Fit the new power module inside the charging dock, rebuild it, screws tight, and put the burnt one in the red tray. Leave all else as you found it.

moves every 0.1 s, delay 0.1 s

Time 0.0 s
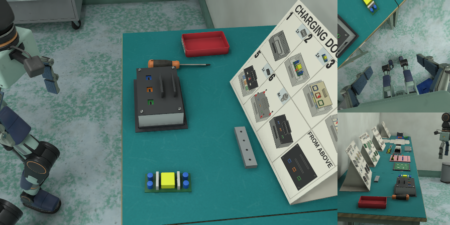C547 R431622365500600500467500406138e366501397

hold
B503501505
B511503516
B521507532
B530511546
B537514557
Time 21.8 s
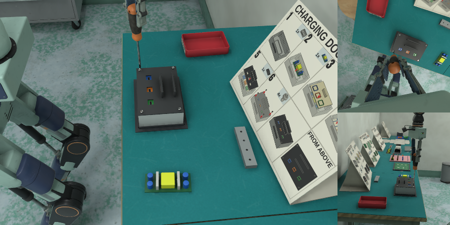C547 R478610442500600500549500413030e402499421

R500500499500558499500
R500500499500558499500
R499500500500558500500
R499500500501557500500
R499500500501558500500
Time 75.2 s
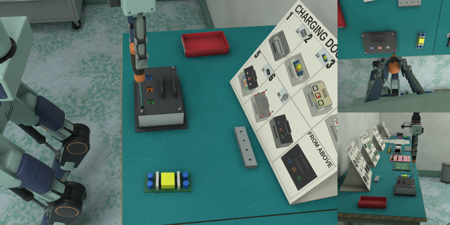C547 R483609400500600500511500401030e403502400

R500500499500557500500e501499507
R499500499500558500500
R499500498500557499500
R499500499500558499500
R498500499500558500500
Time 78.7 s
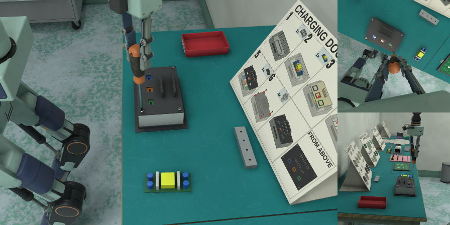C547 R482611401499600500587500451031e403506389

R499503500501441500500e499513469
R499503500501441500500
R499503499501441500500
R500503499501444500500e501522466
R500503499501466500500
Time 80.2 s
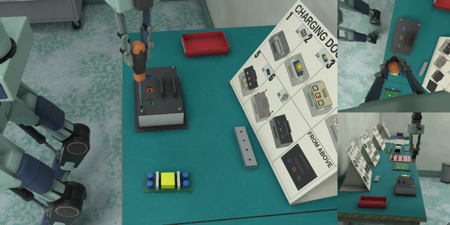C547 R482607401500600500588500548031e402513374

R506488501500548500500
R507489501500553500500
R509491500499554499500e504489526
R511495500499554499500
R511498501500554499500
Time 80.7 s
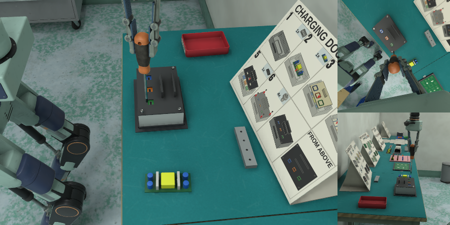C547 R487603401500600500588500453031e404506389

R512499501500554499500
R512499500500555499500
R512499500500555499500e510500508
R511500500500554499500e510501506
R511500500500554499500e510501507
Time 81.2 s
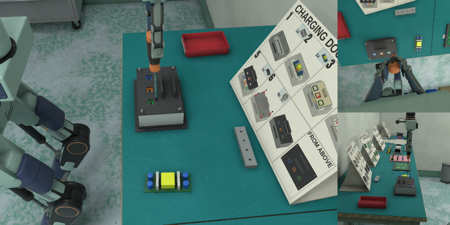C547 R493603401500600500503500400030e410505395

R511500500500554499500e509501508
R511500500500555499500e509501508
R511499500500554499500e509501507
R510499500500555499500e509501507
R510500501500554499500e509502507
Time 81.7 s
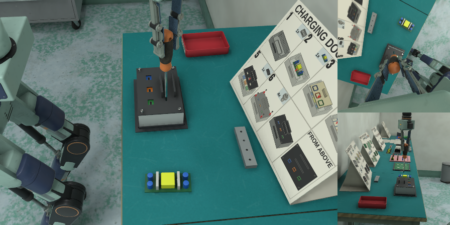C547 R499603401500600500416500446031e415506399

R510500501500554499500e509502507
R510500501500555499500e509502507
R508504501500554499500
R507508501500553499500
R507512502500552499500
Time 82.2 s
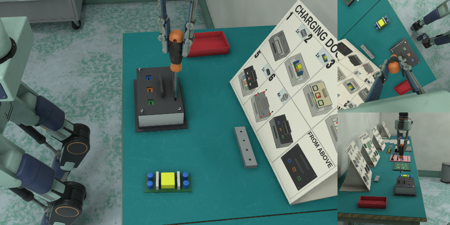C547 R504605402500600500411500545030e420507403

R506515501500548500500
R503512501500533500500
R502507500500517500500
R500503500
R500501500500501500500
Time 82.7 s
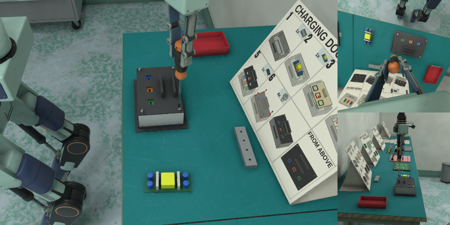C547 R506610402500600500445500584031e424508405

hold
R500499500
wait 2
R501501500
R502503501500501500500
R502507501
R501509500
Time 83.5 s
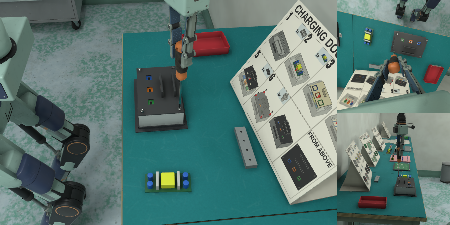C547 R507611403500600500446500584030e425509405

R500506499
hold
hold
R500505500500475500500e499502492
R500505500500451500500e499503487
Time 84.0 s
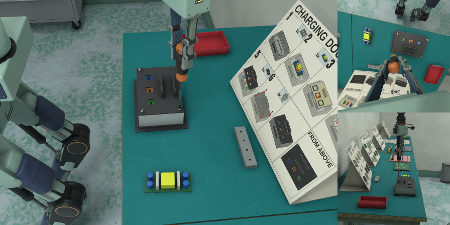C547 R507612403500600500442500581030e425509403

R500505499500443500500e499503486
R501505499500441500500e500503486
R501505499500442500500e501504486
R502505499500442500500e501505486
R501505499500441500500e500505485
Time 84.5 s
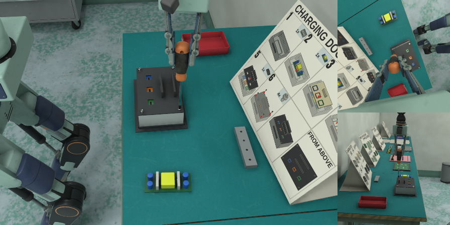C547 R507612403500600500401500487031e425511396

R501505499500441500500e501506484
R501505499500441500500e500506484
R502505499500442500500e501507484
R501505500500442500500e501508483
R501505500500442500500e500509482
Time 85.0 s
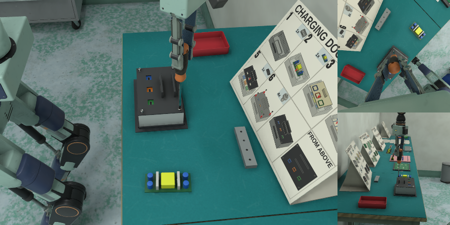C547 R507612403499600500468500405031e425515388

R501505500500442500500e500509481
R501505499500441500500e500511480
R501505499501442500500e500512480
R500505499501442500500e500513480
R500505500500441500500e501514479
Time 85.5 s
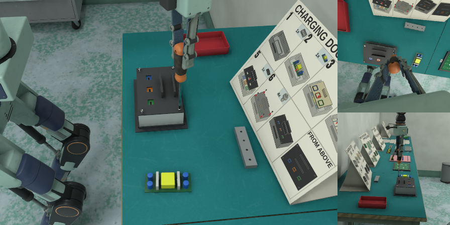C547 R507612403499600500570501429031e426521378

R500505500500442500500
R500506499501441500500
R500506498501441500500e501519478
R500506499501442500500e502520479
R500505499501446500500e502519481
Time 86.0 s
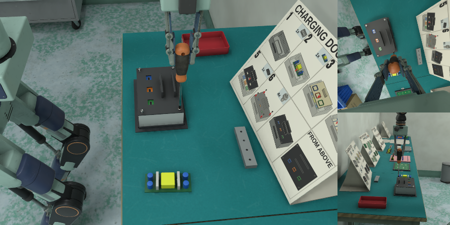C547 R507611404500600499595501531031e428529368

R500500499501467500500
R500495499501491500500
R500494500500522499500
R500496501500546499500
R501499502500556499500e497483517
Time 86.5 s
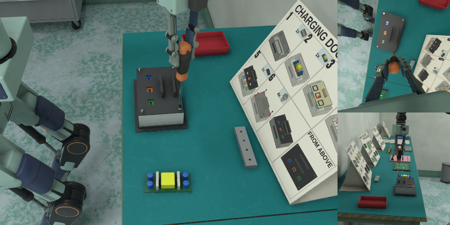C547 R507610403500600500589500545031e426528369

R502499500500558499500
R501499500500558499500
R501499500500558499500e498486518
R501500499500557500500
R501500499500557500500
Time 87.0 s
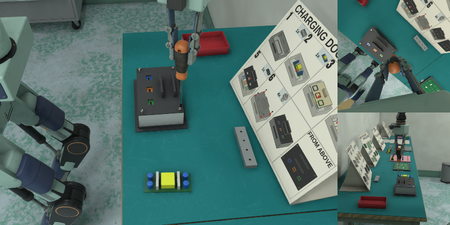C547 R507610404500600500581500441031e425520379

R501499499500558499500
R500499499500558499500e498490516
R500500498500557499500
R500500498500558499500
R500499500500558499500
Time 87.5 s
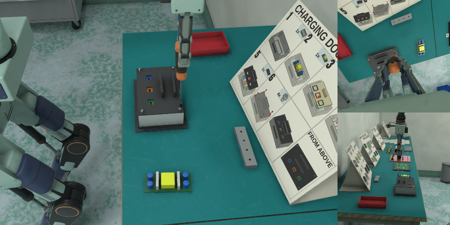C547 R508610403500600500483500401031e424514389

R499499499500557500500e500494513
R499500499500558500500
R499500499500558499500
R498500500500557499500
R498499500500558499500e499496512
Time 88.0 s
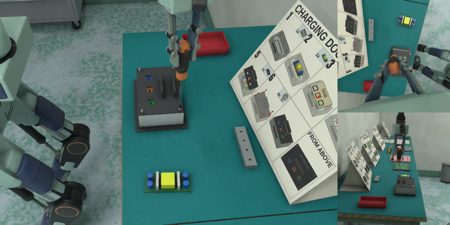C547 R507610402500600500405500470031e424510397

R499500500500558500500
R498500500500558500500
R498500501500557499500
R499500501500554499500
R500505501500533500500e502500503
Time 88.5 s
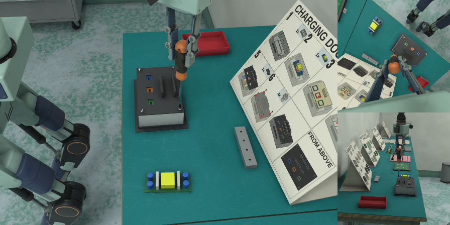C547 R506610403500600500430500571031e424508404

R500509501500512500500
R499507499
hold
R500504500
hold
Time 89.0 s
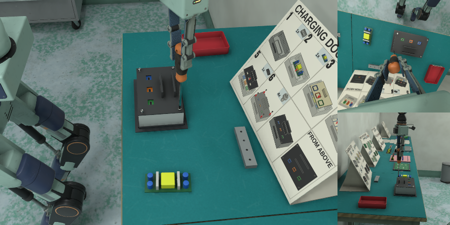C547 R506612403501600500446500584031e424509404

R500504500499495501500
R501504500500475501500
R502504499500453501500
R501504499500443501500e501504486
R501504499500441500500e500505484
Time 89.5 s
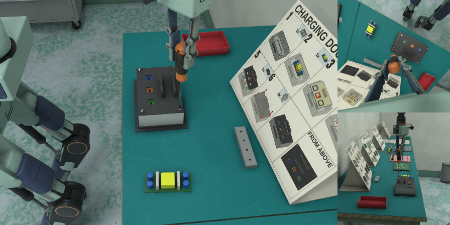C547 R507612403500600500413500550031e425510400

R501504499500442500500e500505485
R502505499500442500500
R502505499500441500500
R502505499500440500500
R501505500500441500500e500507483
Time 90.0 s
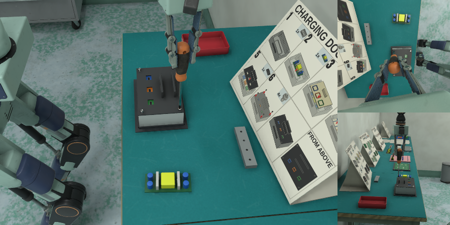C547 R507612403499600500416500446031e425512393

R501505500500440500500e500508480
R501505499500441500500e500508481
R501505500500441500500e501509481
R501505500500441500500e500510481
R501505500500440500500e501511481
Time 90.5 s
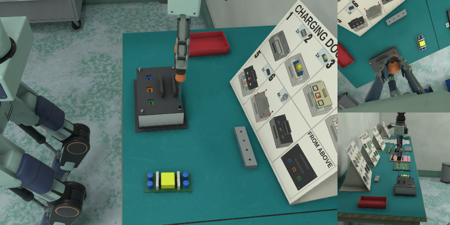C547 R507611403499600499512500401031e426517384

R501505499501442500500e501512480
R501506499501441500500e501513479
R500506500501441500500e501515479
R500506500501441500500e501516479
R500506499501440500500e501517479
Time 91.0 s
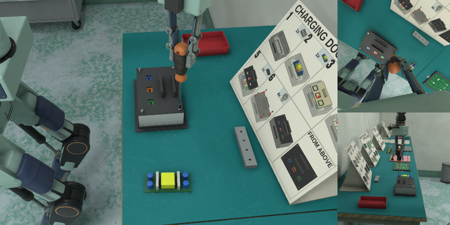C547 R507611404499600499594500466031e427524374

R500506499501441500500e502519479
R500506499501442500500e502520479
R500505499501444500500e502519481
R500500499501465500500
R500496499501492500500
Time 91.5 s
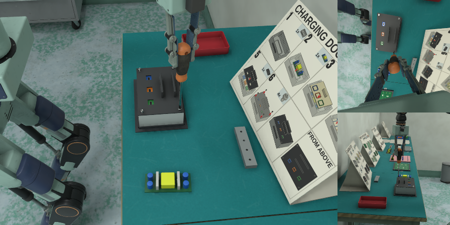C547 R507611404500600499578501563031e428532366

R500494500500522499500
R501496501500545499500
R501499502500555499500e497484516
R501499500500558500500
R501499500500557500500
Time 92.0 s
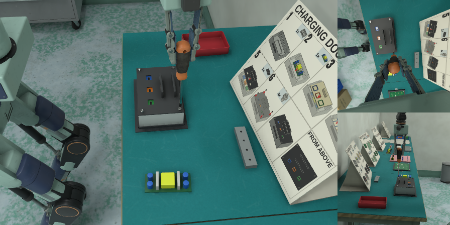C547 R507610404500600500600500503030e426525372

R502499500500558499500e498485518
R501499499500558499500
R501500499500557499500
R501500499500557499500e499489517
R501499499500558500500
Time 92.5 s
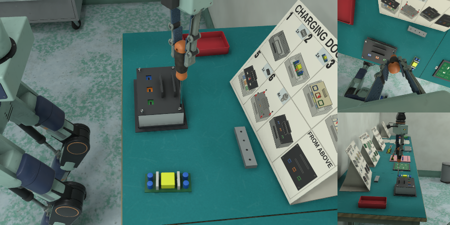C547 R508610403500600500548500412030e425517383

R500499498500558500500
R500500498499558499500e499492517
R499500499499557499500
R499499499500557499500
R499499499500558499500
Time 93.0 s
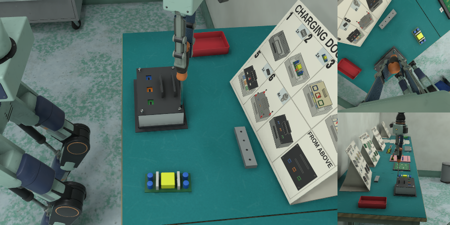C547 R508610403500600500443500418030e424512392

R499500499500558499500e499495512
R498500499500557499500
R498500499500558500500
R498500501500558500500
R499500501500558499500
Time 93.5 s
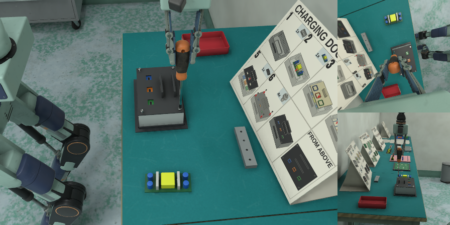C547 R507610402500600500401500514031e424510400

R499499501500558499500e499496510
R498500501500553499500
R499505500500533500500
R500509500500511500500
R500507500
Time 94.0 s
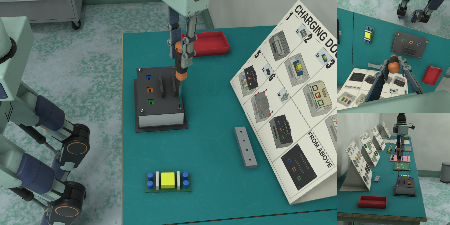C547 R506611403500600500445500583031e424509404

hold
hold
hold
R501504500499475501500
R502504499499451501500
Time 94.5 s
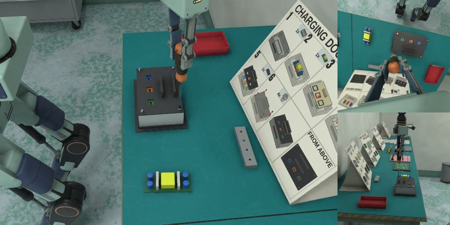C547 R506612403501600500442500581031e424509403

R502504499500442501500e501505485
R501505498500441501500e500505483
R501505498500441500500e500505484
R501505499500441500500e500505485
R502505499500441500500e501506485
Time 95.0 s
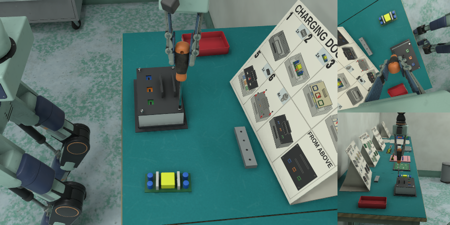C547 R507611403500600500401500487031e425511396

R502505499500441500500e501506484
R502505499500441500500e501507484
R502505500500440500500e501507483
R502505500500441500500e500508482
R501505500500440500500e500509481
